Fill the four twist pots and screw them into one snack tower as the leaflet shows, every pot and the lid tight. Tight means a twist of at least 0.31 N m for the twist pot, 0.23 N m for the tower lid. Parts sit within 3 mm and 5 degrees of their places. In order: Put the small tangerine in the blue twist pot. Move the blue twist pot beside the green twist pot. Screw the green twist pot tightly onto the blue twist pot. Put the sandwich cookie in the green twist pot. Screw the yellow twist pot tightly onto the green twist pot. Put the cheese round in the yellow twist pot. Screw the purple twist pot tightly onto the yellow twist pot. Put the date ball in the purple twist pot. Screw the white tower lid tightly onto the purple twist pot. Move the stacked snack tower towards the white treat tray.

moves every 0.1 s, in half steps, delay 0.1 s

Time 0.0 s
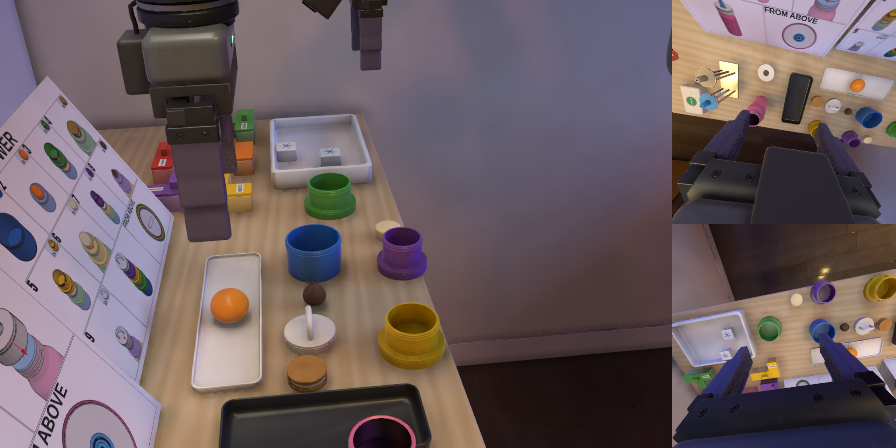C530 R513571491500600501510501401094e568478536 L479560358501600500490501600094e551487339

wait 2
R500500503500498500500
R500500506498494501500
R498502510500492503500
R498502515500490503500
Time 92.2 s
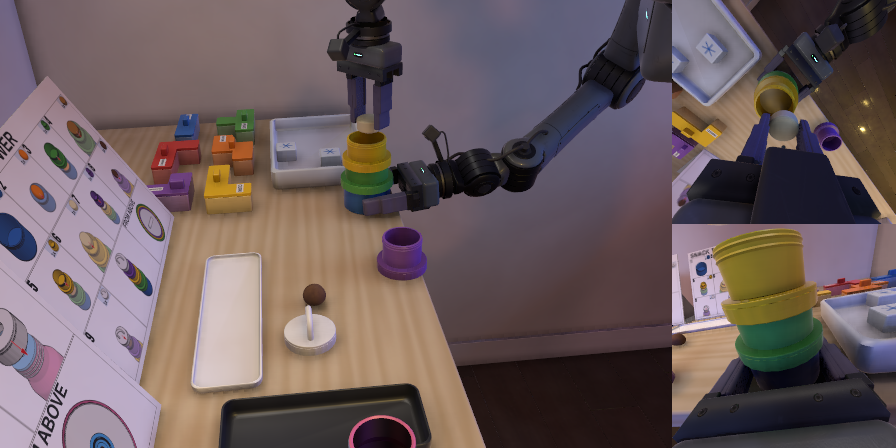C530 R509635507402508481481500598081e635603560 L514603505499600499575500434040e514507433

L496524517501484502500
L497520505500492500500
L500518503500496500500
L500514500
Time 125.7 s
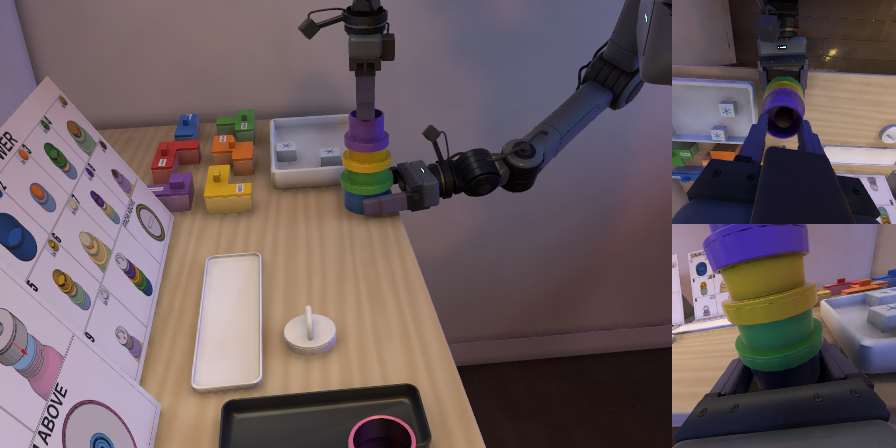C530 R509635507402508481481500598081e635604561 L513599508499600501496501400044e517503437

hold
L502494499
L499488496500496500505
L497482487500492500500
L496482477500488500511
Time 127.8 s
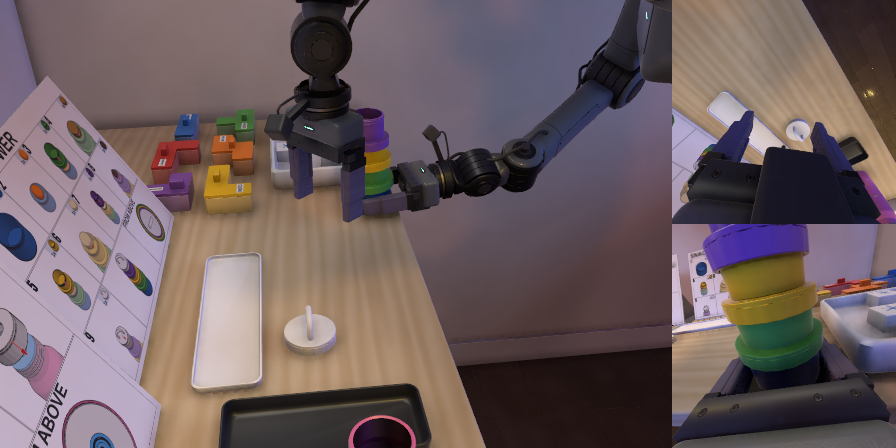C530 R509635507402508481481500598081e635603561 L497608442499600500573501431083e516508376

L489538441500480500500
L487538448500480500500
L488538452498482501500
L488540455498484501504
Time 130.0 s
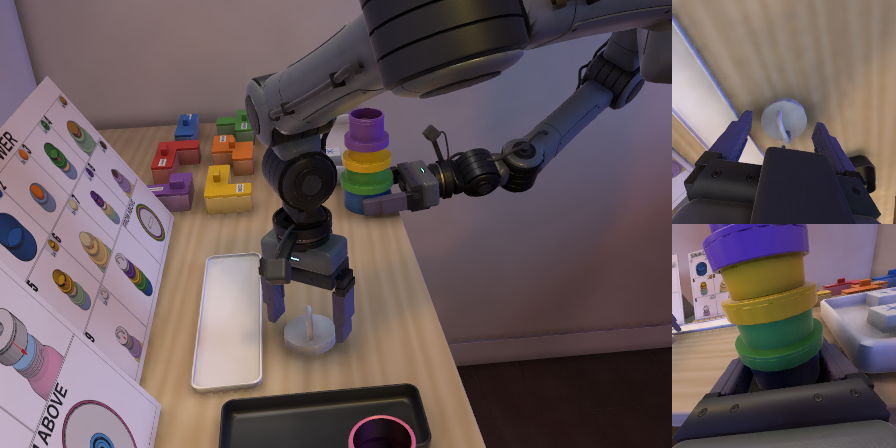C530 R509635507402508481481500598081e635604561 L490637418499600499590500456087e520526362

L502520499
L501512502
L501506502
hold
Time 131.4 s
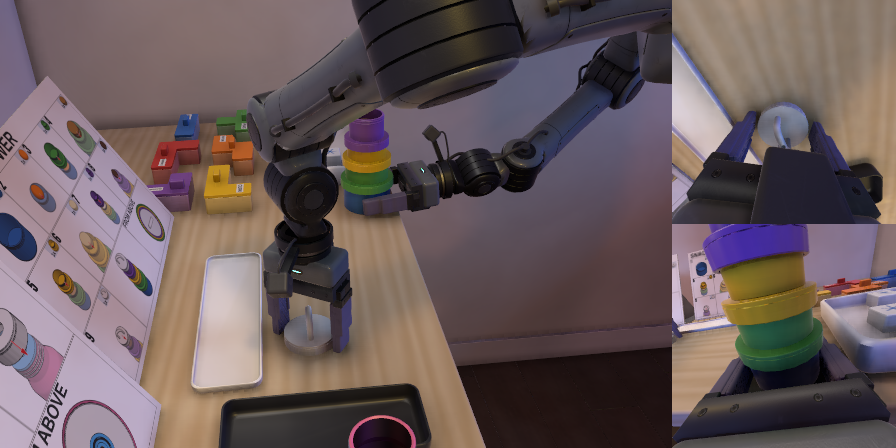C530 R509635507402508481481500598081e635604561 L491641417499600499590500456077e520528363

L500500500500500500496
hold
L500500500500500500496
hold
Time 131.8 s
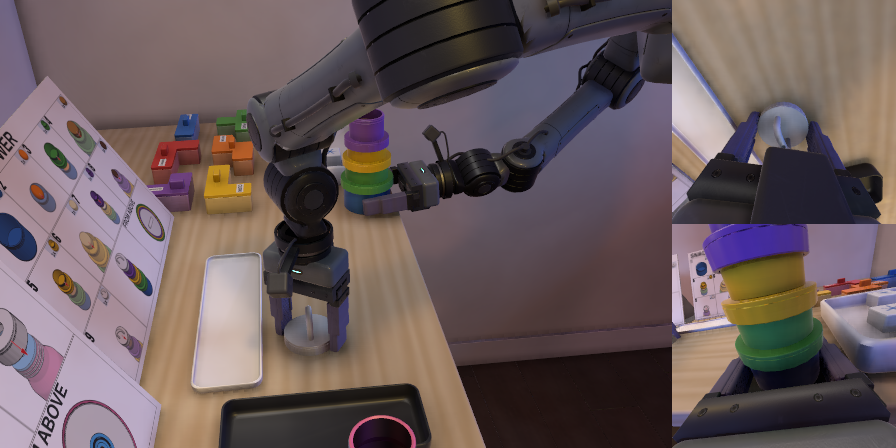C530 R509635507402508481481500598081e635604561 L491641417499600499590500456069e520528363

L500500500500500500496
hold
hold
hold
L501490502500498500500
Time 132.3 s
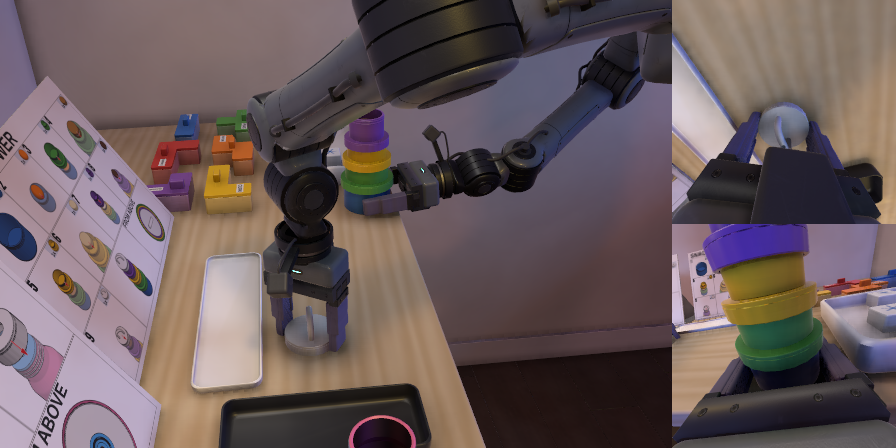C530 R509635507402508481481500598081e635604561 L491641417499600499590500456066e520528363

L501478504500496500500
L500466506500492500500
L501454507500488500500
L505444515500484500500
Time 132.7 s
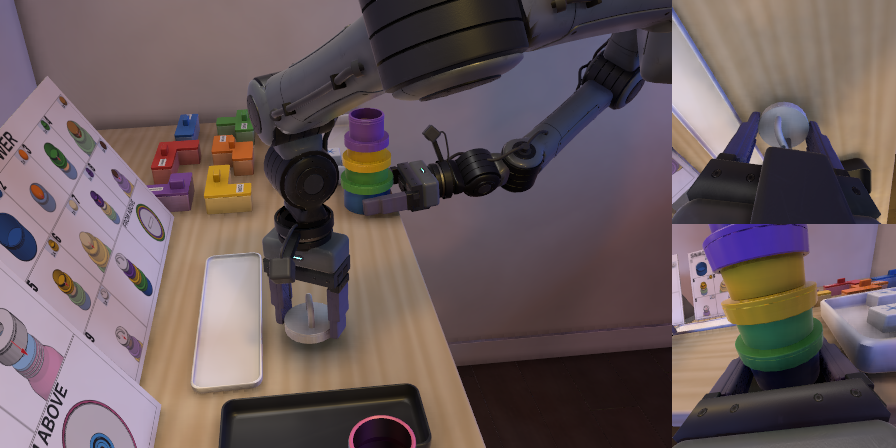C530 R509635507402508481481500598081e635604561 L491635418499600499592501460066e520527362

L508438522500480500500
L508436533500476500500
L507436544500472500500
L512434556499468498500
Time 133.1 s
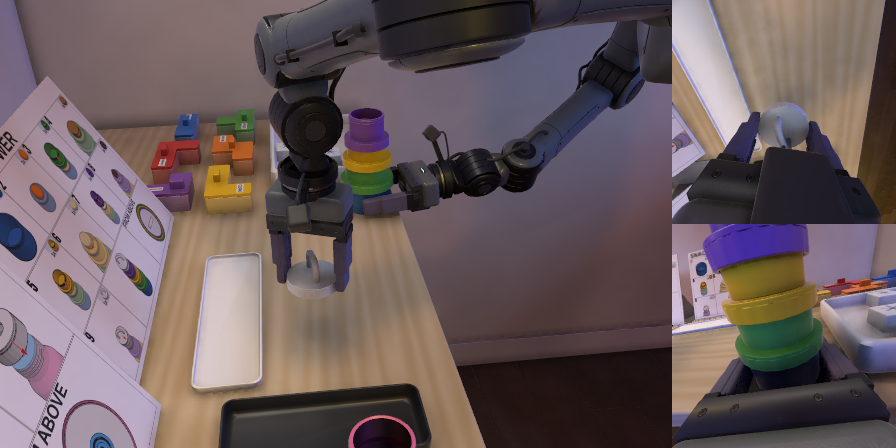C530 R509635507402508481481500598081e635604561 L492619426498600499598501479066e520521363

L514434565499468498500e480460544
L518440569500468500500e481446554
L519446571500466500500e482442558
L518456569502466499500
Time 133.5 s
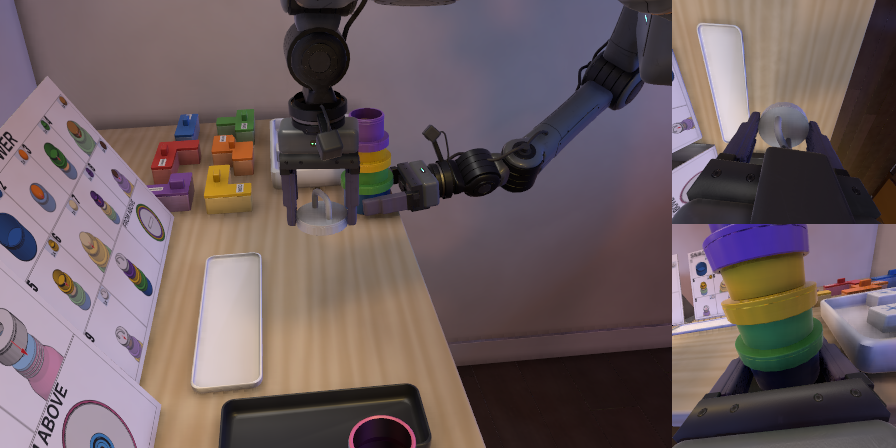C530 R509635507402508481481500598081e635604561 L496607438499600499600501502066e517514371

L515466569502466499500e487462561
L518466572499466498500e490456567
L519462574500466500500
L519468576502464499500e493476565
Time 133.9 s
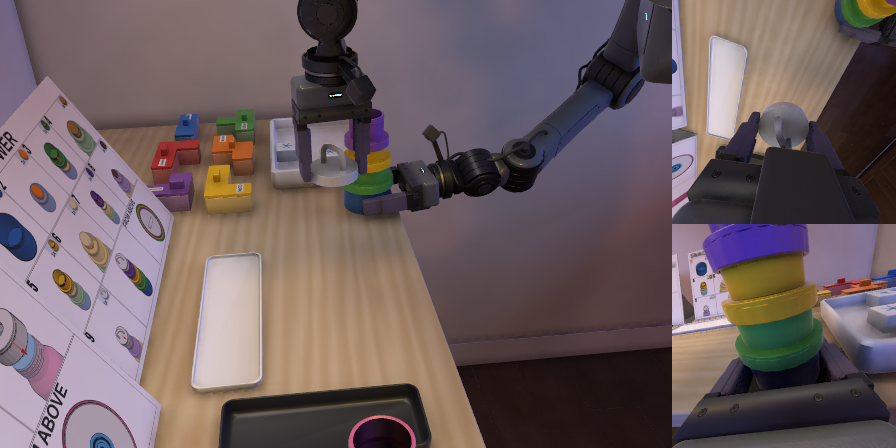C530 R509635507402508481481500598081e635604561 L500599454500600498596501528066e514504385

L517474578502464499500e498466574
L516476579500466500500
L519478579500466500500
L520482578500466500500e501494571
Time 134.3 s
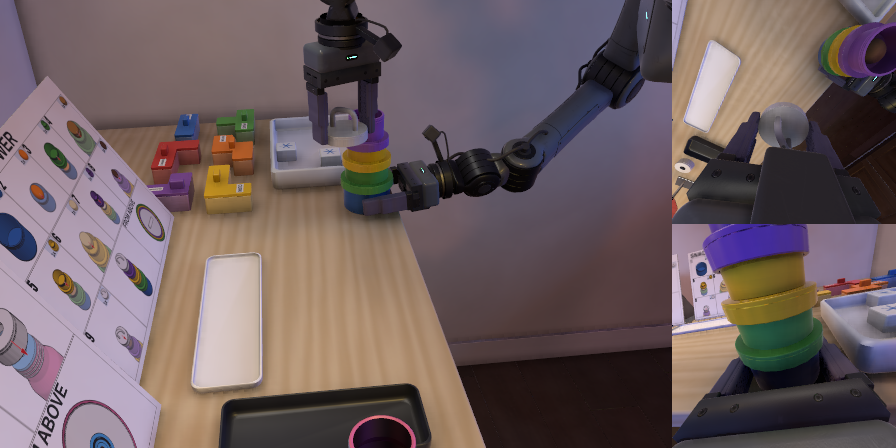C530 R509635507402508481481500598081e635603560 L503593472500600498585501553066e513498401

L520488575500466500500
L516494571501468502500
L514498565501470502500
L515502566500472500500
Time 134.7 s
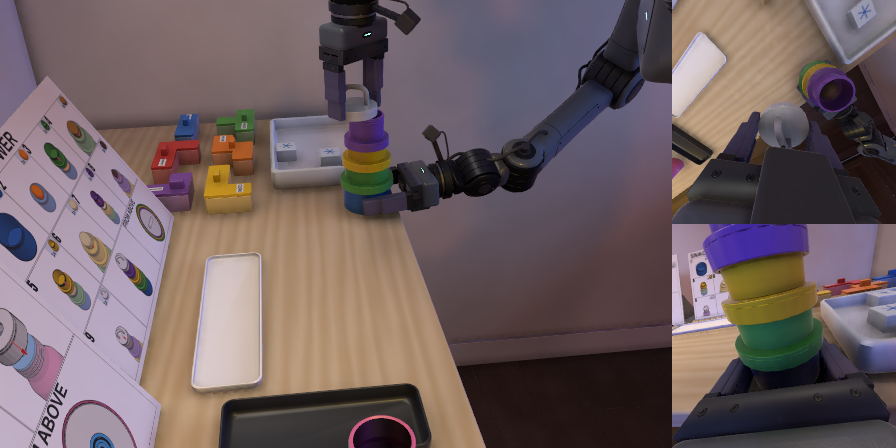C530 R509635507402508481481500598081e635604561 L508590488500600498568501573066e513498416

L517510568500472500500e511510567
L515512563500474500500
L516510552502478499500
L513512536503482500500
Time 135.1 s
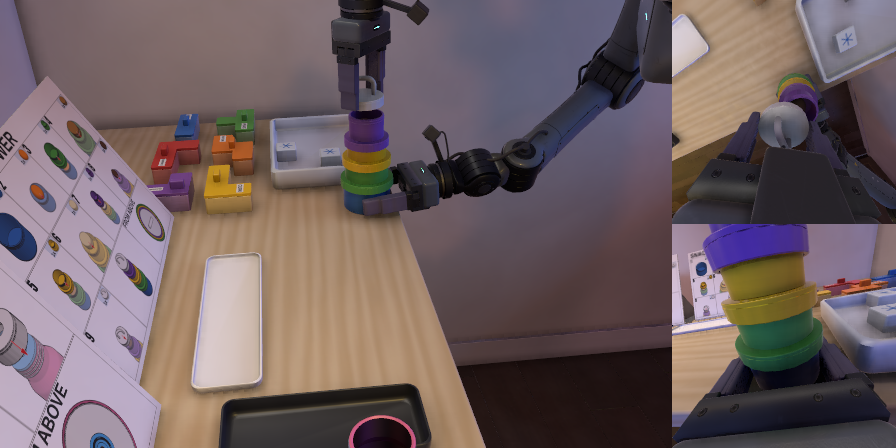C530 R509635507402508481481500598081e635604561 L512592503501600498550501587066e515502433

L507514520501486502500
L502516511500490500500
L499516508500492500500
L500512503
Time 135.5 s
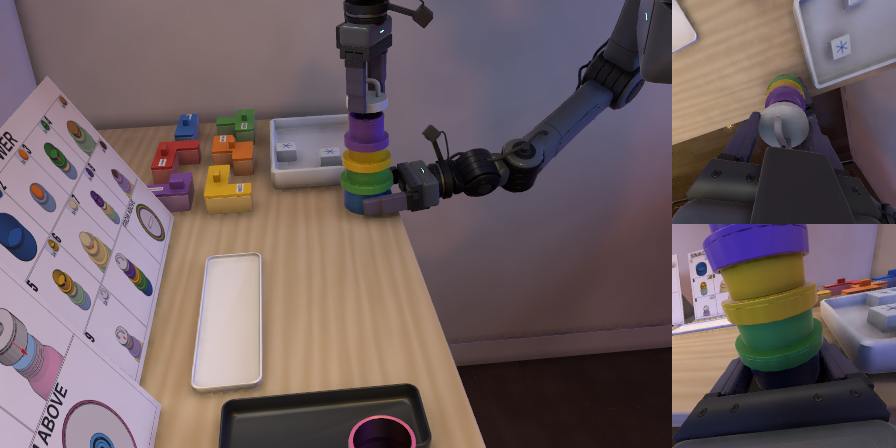C530 R509635507402508481481500598081e635604561 L513596506501600499543501590066e516504436

L501508502500498500500
hold
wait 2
L498502501
L498504501
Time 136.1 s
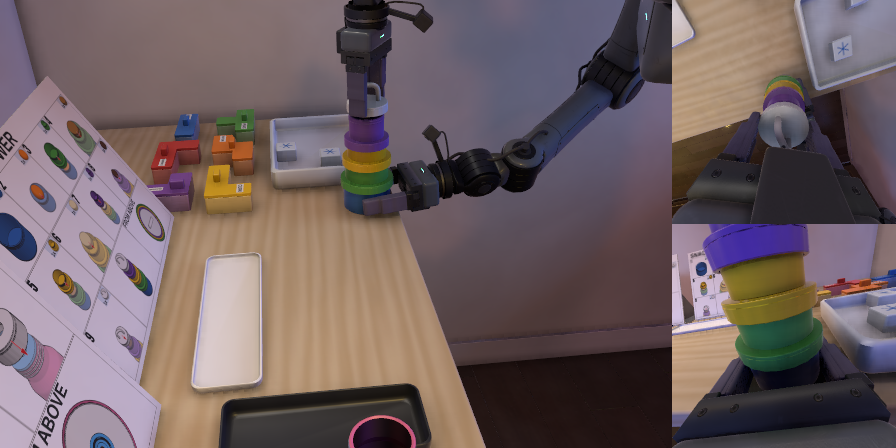C530 R509635507402508481481500598081e635604561 L513597507501600499541501591066e516505437

L500506500
L499508498
L499512498
L500514500
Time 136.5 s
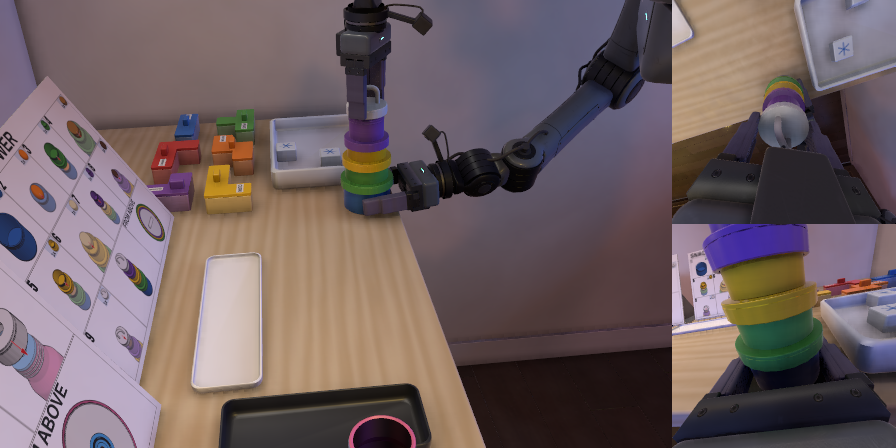C530 R509635507402508481481500598081e635604561 L513598507501600499541501591066e516506437

L501510502
L500508500
L500504500
hold
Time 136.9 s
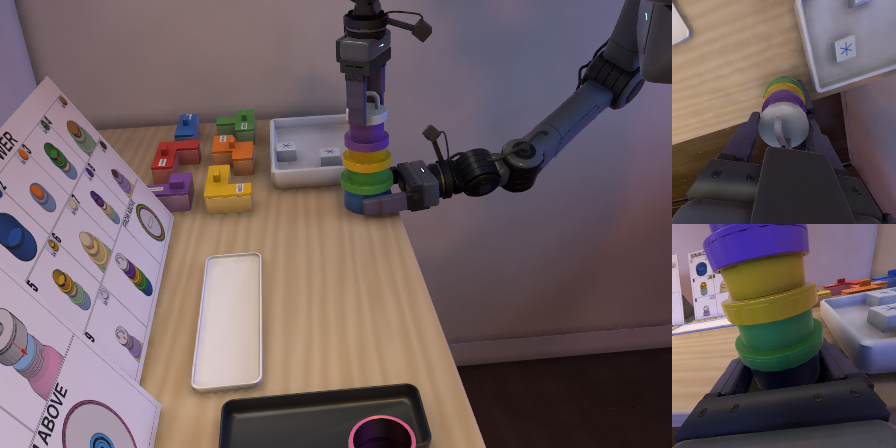C530 R509635507402508481481500598081e635604561 L513601507501600499541501591066e515508437

hold
L500504500500518500500
L503504500500538500500e505486503
L503504500500554500500
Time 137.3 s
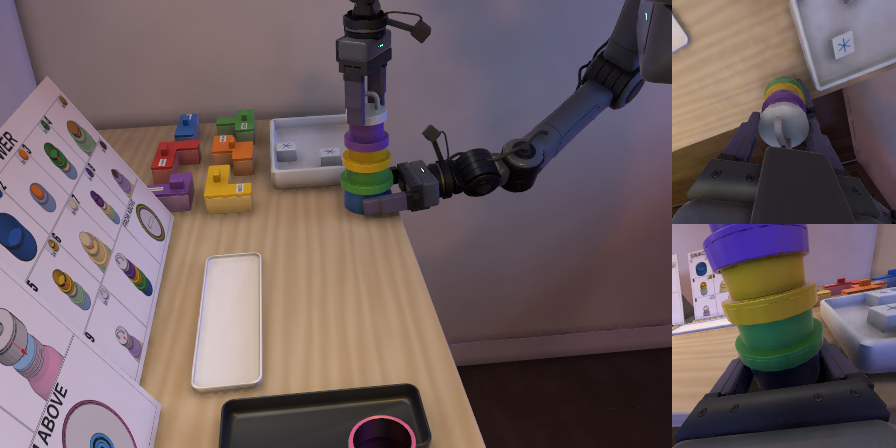C530 R509635507402508481481500598081e635604561 L512601507501600499550500587066e515507437

L500504500500566500500
L500504500500570500500
L500504500500570500500e507480505
L500504500500572500500
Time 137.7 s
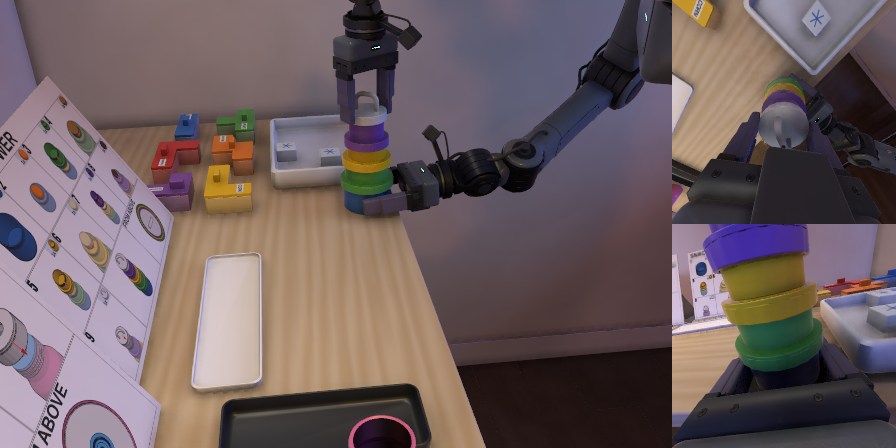C530 R509635507402508481481500598081e635604561 L512601507500600498585500553066e517504438

L500502497500572500500
L500502497501570502500
L499502498500570500500e512478505
L499502498498572501500
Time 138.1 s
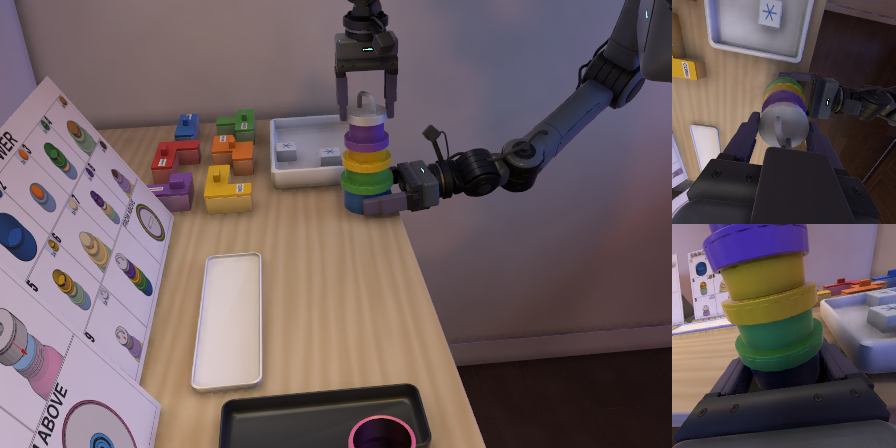C530 R509635507402508481481499598081e635603560 L512601508500600499600500502066e518500439

L499502498500572503500
L499504498500570500500
L498504501500568500500
L500504500500570503500e516478512
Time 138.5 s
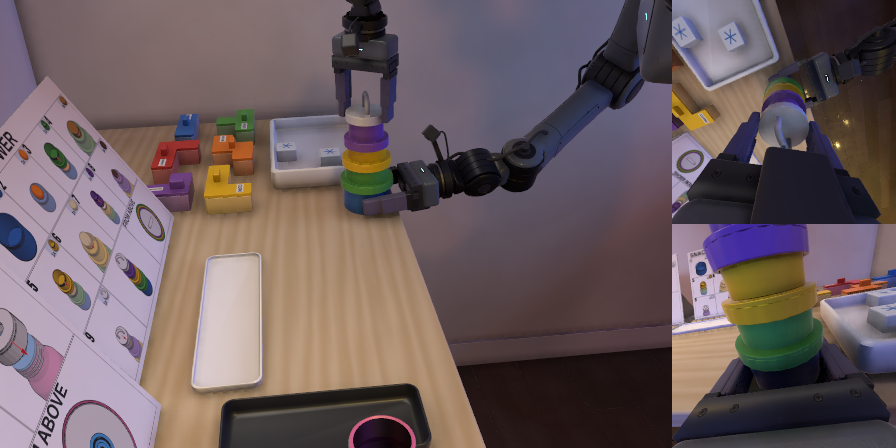C530 R509635507402509481481500598081e635604561 L512601508499600499586500449066e521495440

L499504498501570502500
L499504498500570500500
L497504500500570500500
L499504498501570502500
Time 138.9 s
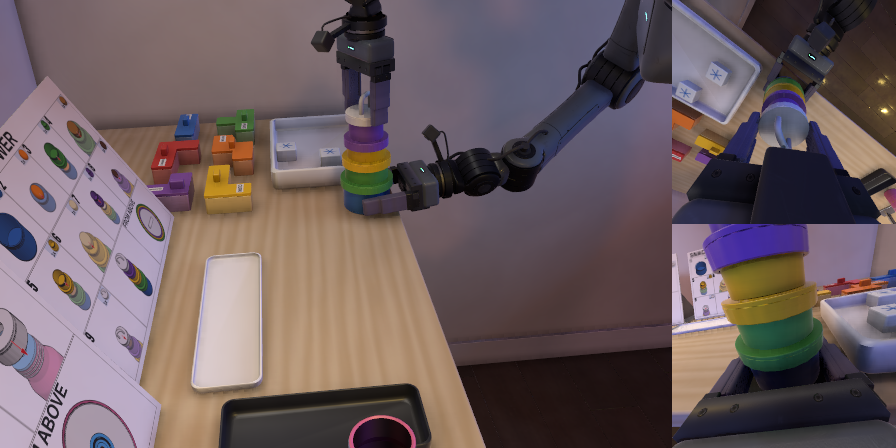C530 R508635507402509481481500598081e635604561 L513601508499600500547500412066e524491442

L499504498501570502500e508492506
L498504501500570503500e505498506
L498504501498570501500e498504501
L500504500500570500500
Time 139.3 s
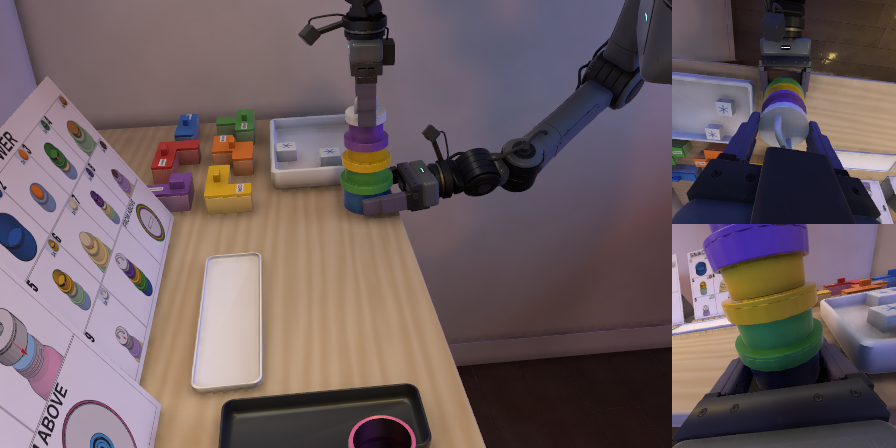C530 R508635507402509481481500598081e635604561 L513601508499600500488500401066e525489444

L499504498501570502500e496504498
L500504500501570502500
L498504501500570500500e501500504
L498504501500570500500e501502504
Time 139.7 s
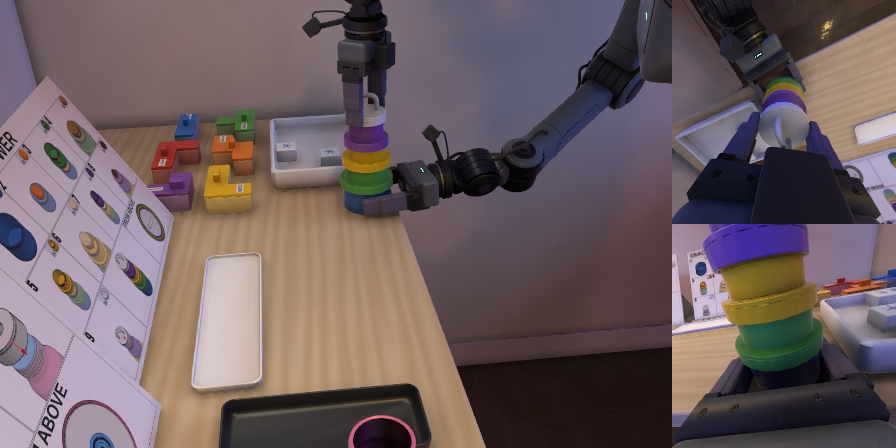C530 R508635507402509481481500598081e635603561 L514601508500600501439501421066e526489444

L500504500500570500500e498504501
L501504502500570500500e500504500
L501504502500570500500e498504501
L501504502500570500500e498502501
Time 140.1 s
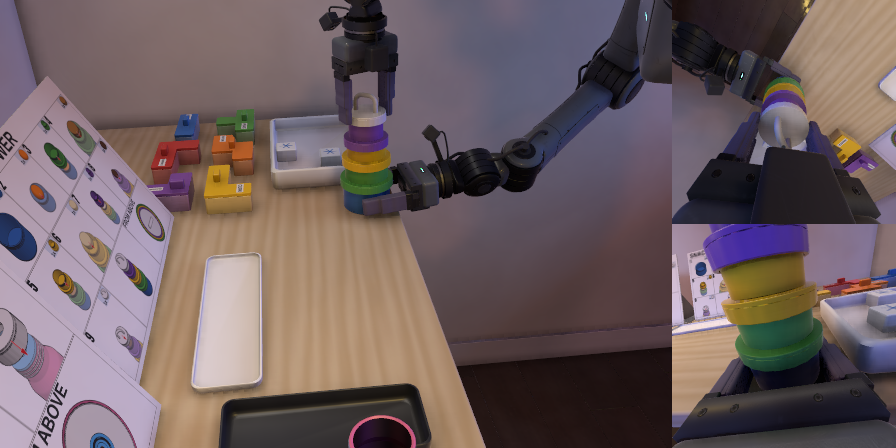C530 R508635507402509481481500598081e635604561 L514601508500600501409501458066e526489444

L500504500500570500500
L500504500500570500500e501502502
L501504502500570500500
L500504500500570500500e497506500
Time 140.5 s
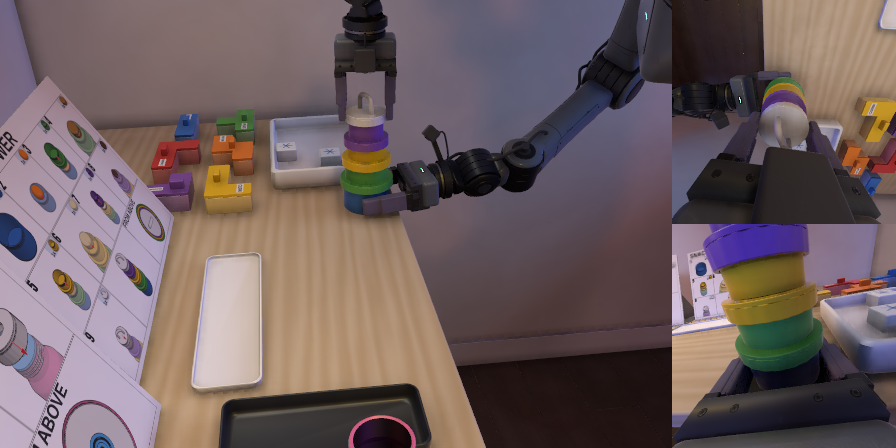C530 R508635507402508481481500598081e635604561 L514601507501600501401501510066e526489444

L501504502500568500500
L500504500500560500500e496506498
L501504502500552500500
L501504502500540500500
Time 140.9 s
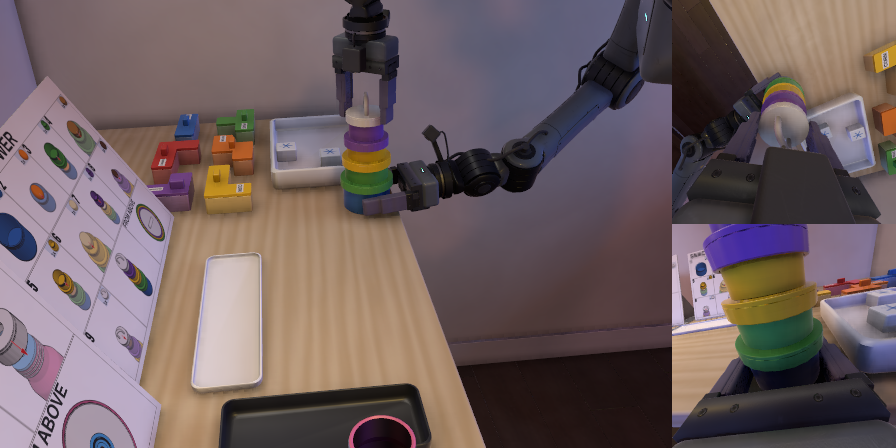C530 R508635507402508481481500598081e635604561 L513601507502600501420501560066e526489444

L501504502500528500500
L501504502500514500500
hold
hold
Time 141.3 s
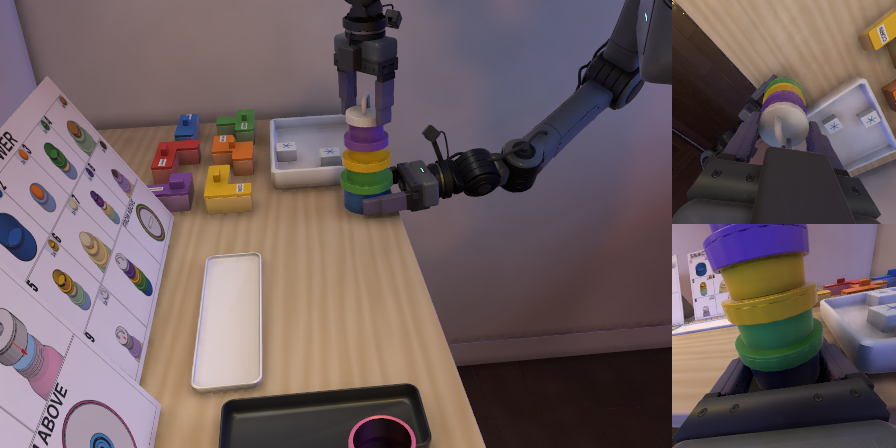C530 R508635507402508481481500598081e635604561 L513601507502600500428501570066e527488445

L500504500500514500500e490510495
L500504500500530500500e489514494
L500506500500542500500
L501506502500552500500e500502503
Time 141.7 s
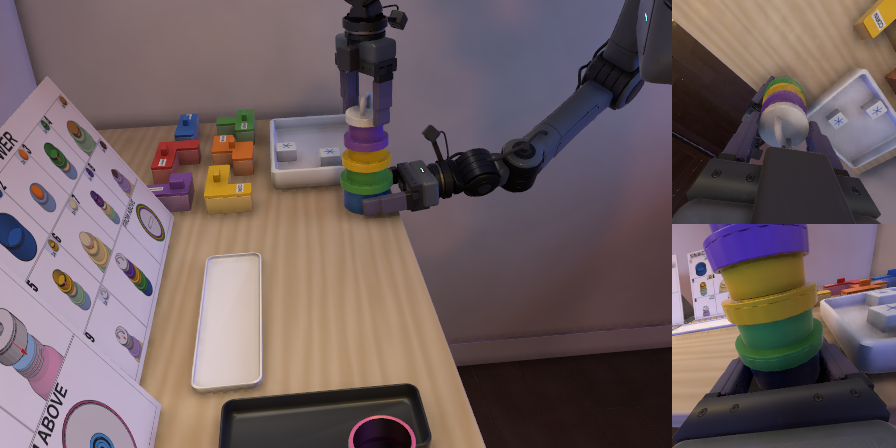C530 R508635507402509481481500598081e635604561 L513601507502600500444501583066e526489444

L503506500500556500500e497504500
L502506499500556500500
L500506500500558500500
L500506500500558500500
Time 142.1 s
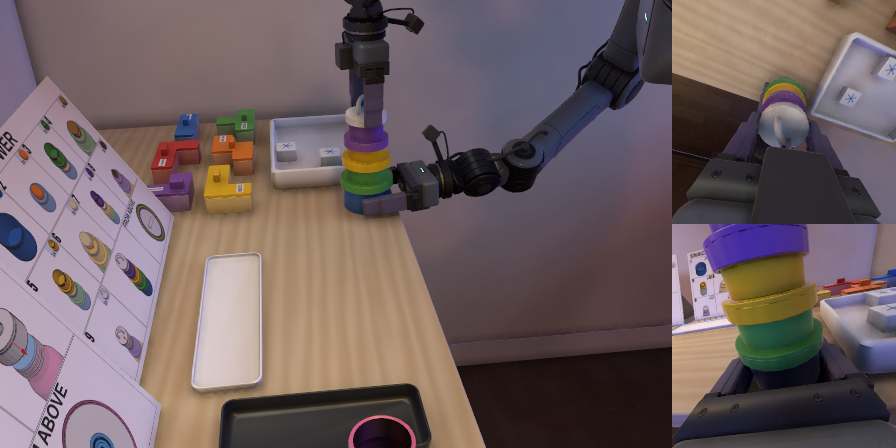C530 R508635507402508481481500598081e635604561 L513602507502600500479501598066e526489444

L502506499500556500500
L502506499500554500500
L500506500500550500500
L500504500500544500500
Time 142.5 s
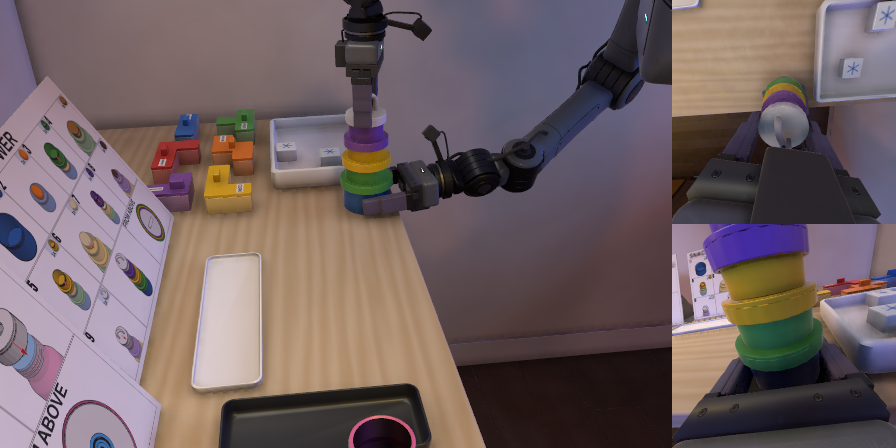C530 R508635507402509481481500598081e635604560 L512602507502600499525500597066e530485446

L502506499500534500500
L502506499498524501500
L502506499498514501500e509494511
hold
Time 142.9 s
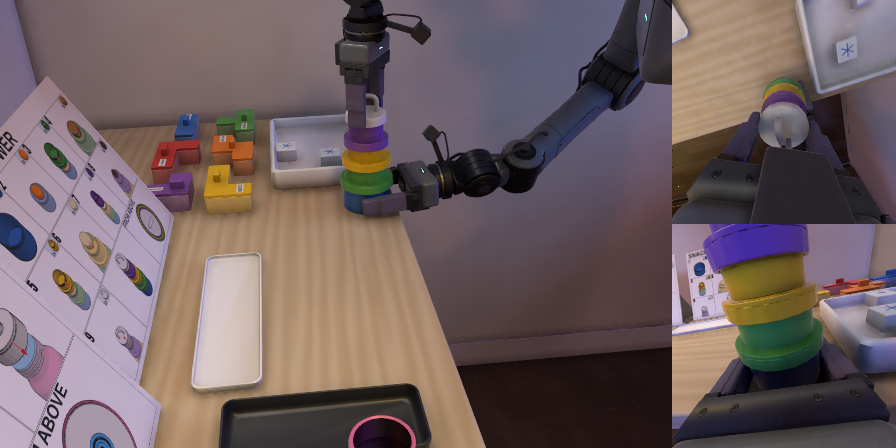C530 R508635507402508482482500598081e635604560 L512602507501600499541501591066e531484447

hold
hold
L500506500500502500514
L500506500500502500513
hold
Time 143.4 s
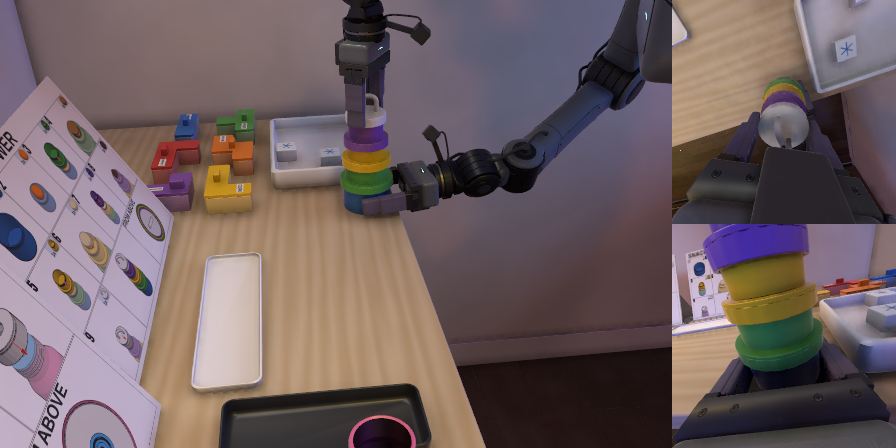C530 R508635507402509482482500598081e635604560 L512602507501600499542500591066e531484448

hold
L502506499
hold
L500498500500478500500
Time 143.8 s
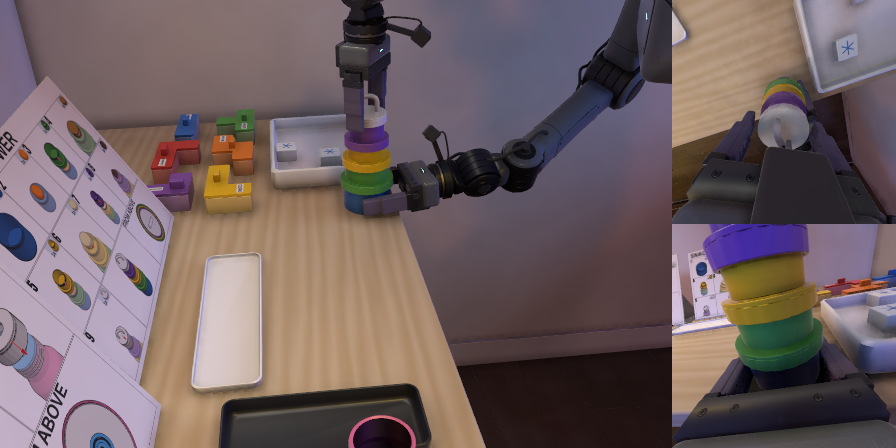C530 R509635507402508481481500598081e635604561 L512603507501600499543501590079e531484448

L498498501500436500500
L498498501500408500500
L500498500500402500500
L500498500500402500500
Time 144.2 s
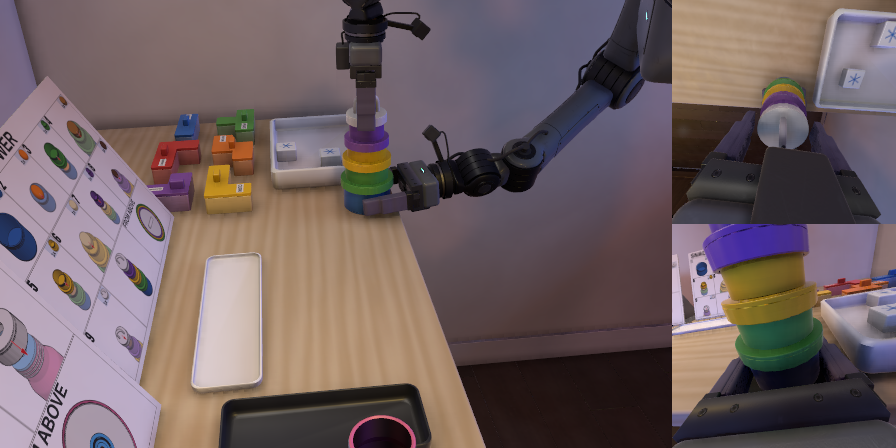C530 R509635507402508481481500598081e635604561 L513602507502600500483501599079e527488445

L500500503500402500500
L501500502500424500500
L501500502500464500500
hold
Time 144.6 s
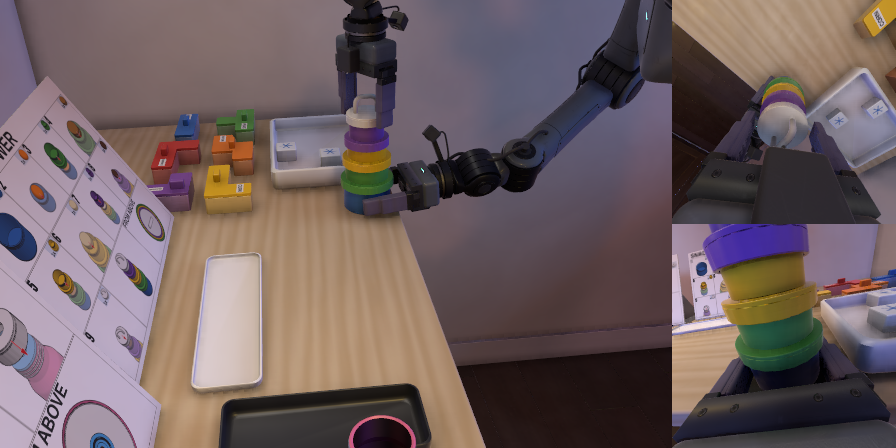C530 R509635507402508481481500598081e635604561 L513602507502600501435501576079e523492443

hold
L500500500500502500496
hold
hold
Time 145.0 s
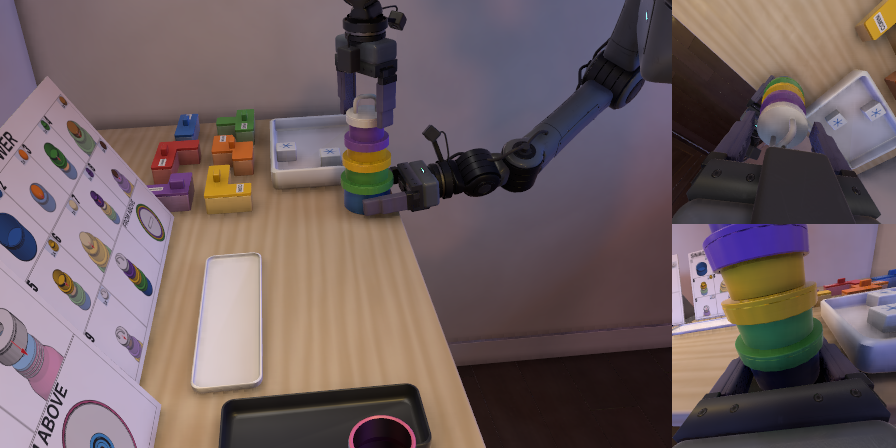C530 R509635507402508481481500598081e635604561 L513602507502600501435501576079e523492443

L500500500500500500496
L500500500500500500496
L500500500500500500496
L500500500500500500496
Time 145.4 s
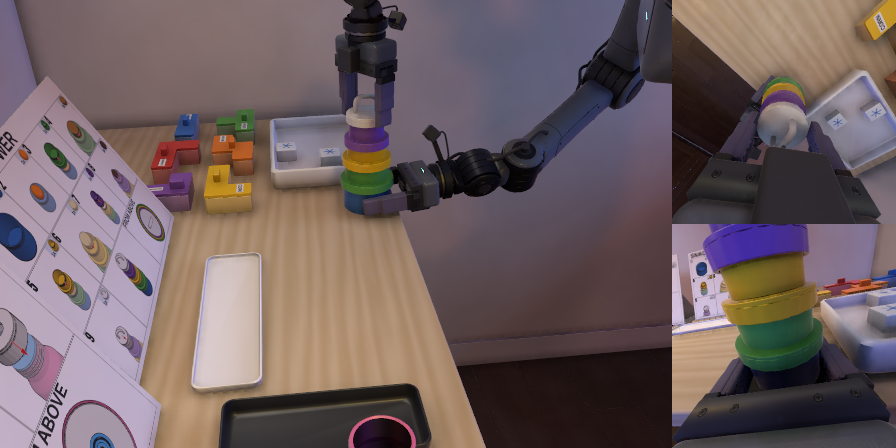C530 R509635507402508481481500598081e635604561 L513602507502600501435501576069e524492443

L500500500500500500496
hold
L498500501500500500496
hold
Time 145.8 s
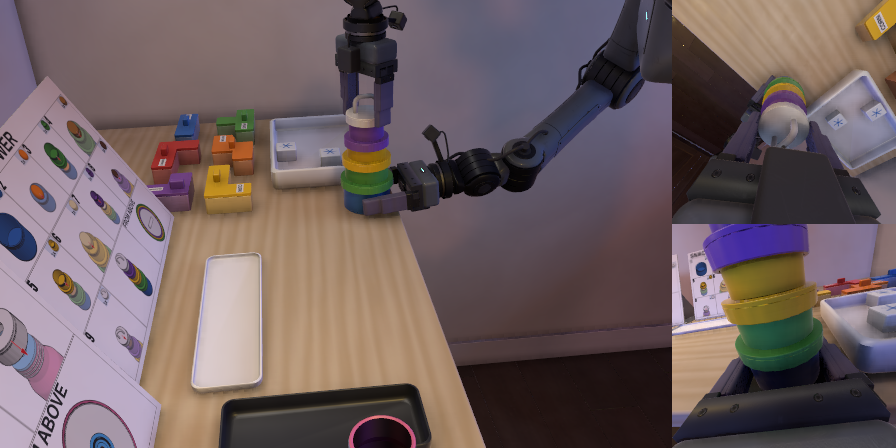C530 R509635507402509481481500598081e635604561 L513602507502600500435501576066e524492443

hold
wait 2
L500500500500508500500
L500502500500516500500
L500500500500526500500
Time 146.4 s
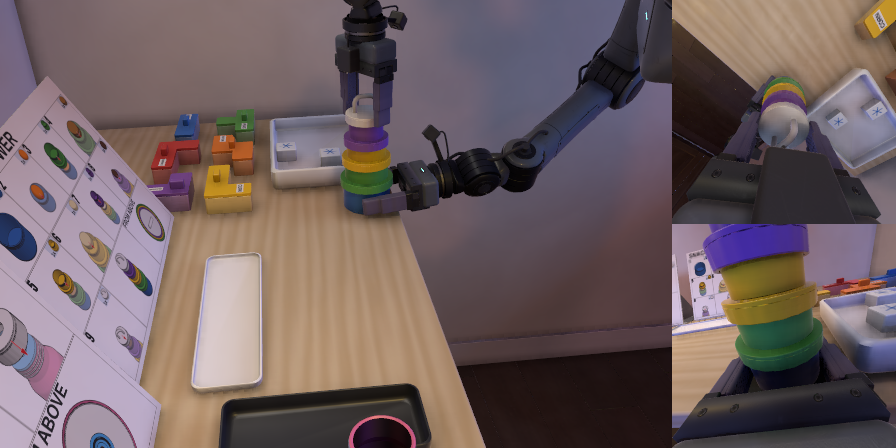C530 R508635507402509482482500598081e635604560 L513602507502600500437501578066e524492443

L500500500500534500500
L499500498500538500500
L499500498498536501500
L503500500501532502506
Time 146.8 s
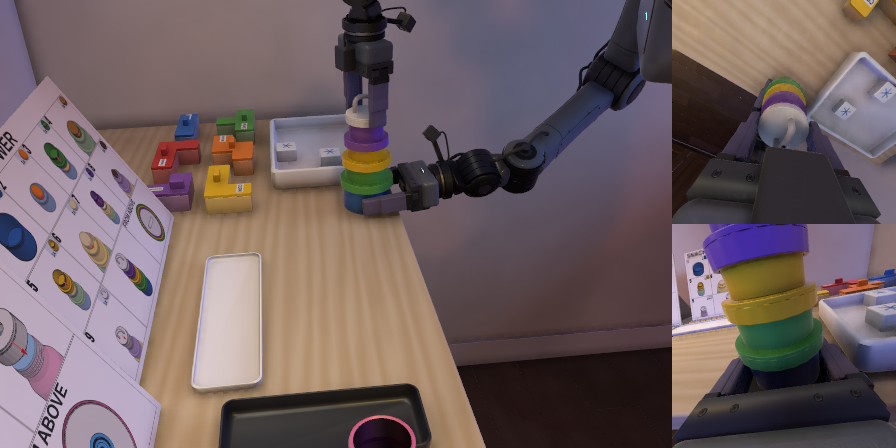C530 R508635507402509483482500598081e635604560 L513602507502600500456501590067e525490444

L503500500500526500500
L500500500500520500500
L500500500500514500500
L500500500500508500506
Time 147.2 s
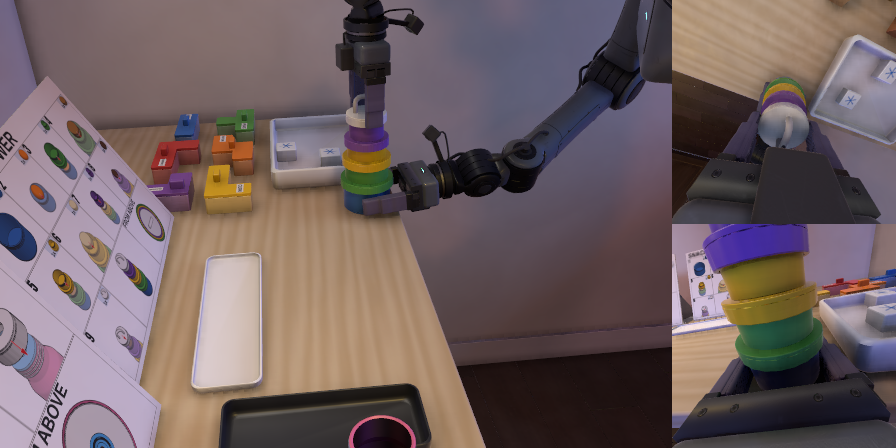C530 R509635507402509482482500598081e635604560 L513602507501600500472501596066e526489444

L500500500
hold
hold
L500500500500504500500
hold
hold
R500500497500496500514
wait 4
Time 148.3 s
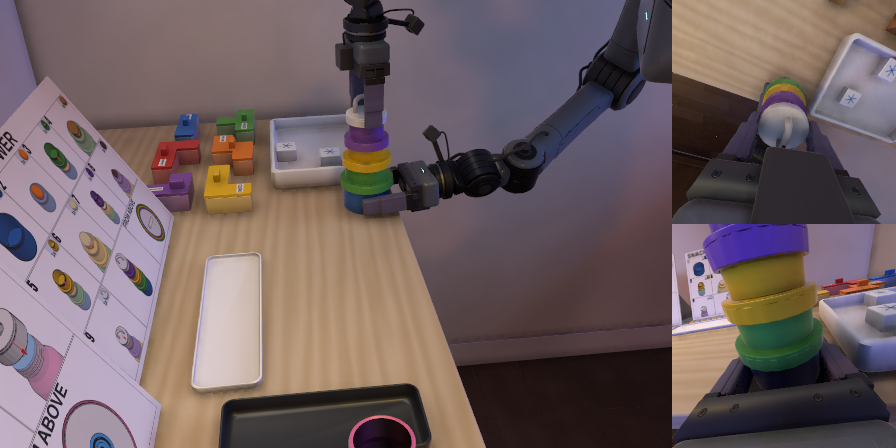C530 R509635507402509482482500598087e635604560 L513602507501600500473501596066e526489445

hold
hold
hold
R507498502
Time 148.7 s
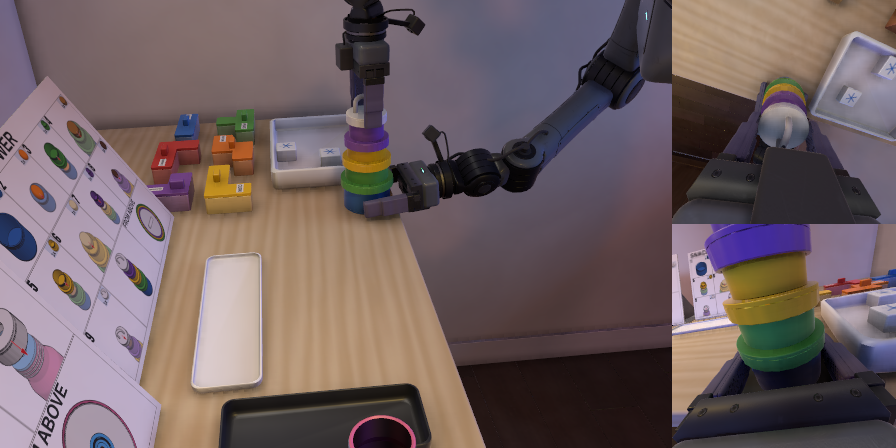C530 R509635506402509481481500598094e635604560 L513602507501600500475501597066e526489445

R514498504
R522500504
R529500506
R539500508
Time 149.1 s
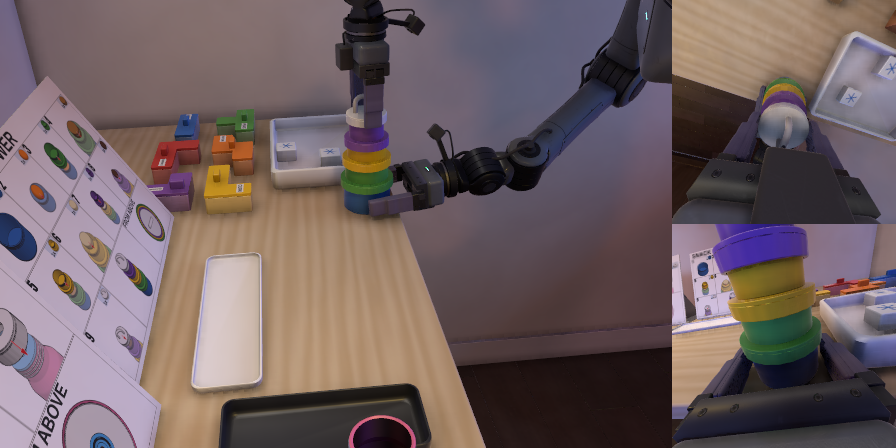C530 R512635507402509481481500598094e638602563 L513602507501600500475501597066e526489445

R546500510
R547498512
R548496509
R550488509
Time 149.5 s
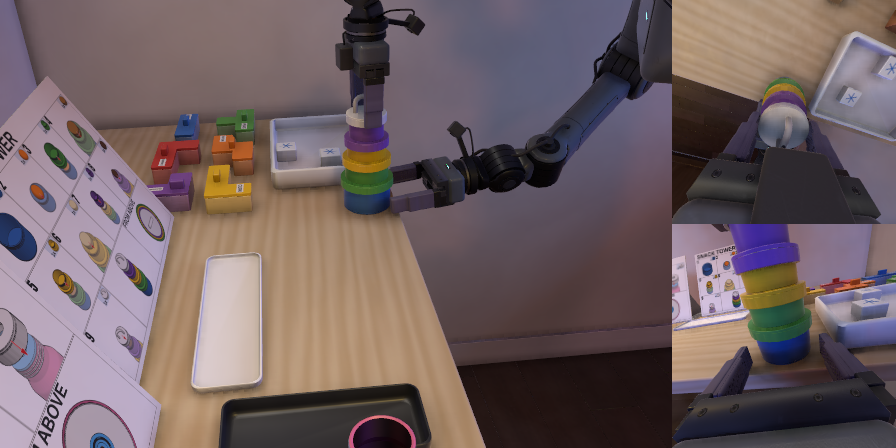C530 R523635510402509481481500598094e646599567 L513602507501600500475501597066e526489445

R552480511
R552476511
R549476510
R539482506
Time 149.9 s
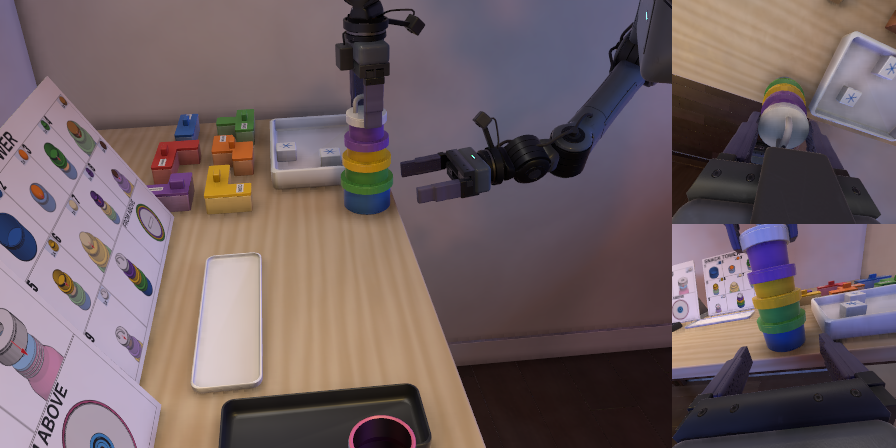C530 R533631512402509481481500598094e653595571 L513602507501600500475501597066e526489445

R525488502
R513492499
hold
hold
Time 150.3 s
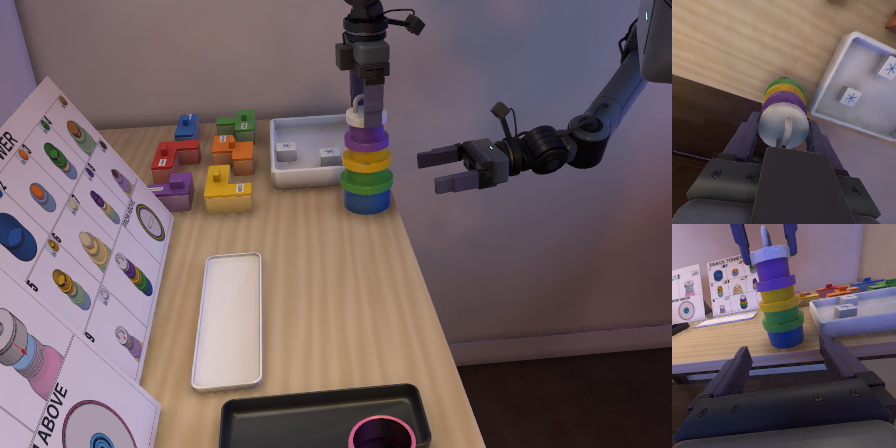C530 R539628512402509481481500598094e657592573 L513602507501600500475501597066e526489445

hold
hold
L500500500500500500504
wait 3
L500498500
